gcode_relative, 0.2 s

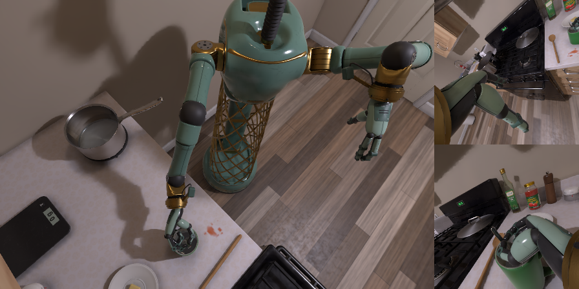R 616 -219 104, 67 64 -37, 69 -72 1, 0, tips 16 31 90, 16 45 91, 5 37 55. L 384 193 354, 0 0 -100, -100 0 0, 81, tips 13 10 103, 18 -89 104, 3 -89 105. Camera 662 -174 875, -44 4 -90, 0 100 5

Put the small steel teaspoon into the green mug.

T1 G91 G1 X-0.1 Y0.1 Z-2.0 A0.0 B0.0 C0.0 S0.5
